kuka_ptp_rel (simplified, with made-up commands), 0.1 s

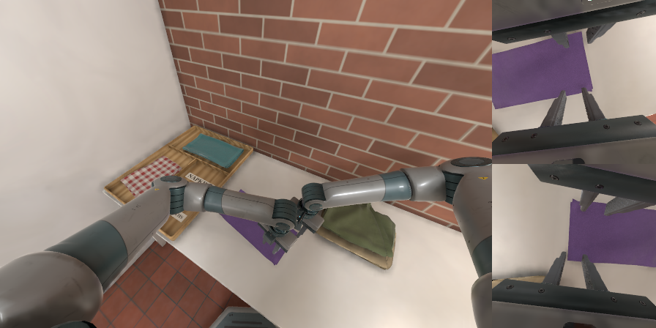R joints 76 41 -115 117 60 -63 -51, 471 -189 864, 4 5 -100, 68 73 6, 40. L joints 59 4 -97 105 56 -93 57, 403 -85 871, 4 5 -100, -70 -71 -6, 40. Torso joints 860. Base. Head 2 45. Camera 138 0 1587, 70 2 -71, 3 -100 0

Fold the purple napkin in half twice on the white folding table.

R: PTP_REL {A1 0.00, A2 -0.13, A3 -0.10, A4 -0.14, A5 -0.02, A6 0.06, A7 -0.57}
L: PTP_REL {A1 -0.48, A2 -0.69, A3 -0.11, A4 -0.41, A5 -0.45, A6 -0.30, A7 1.19}
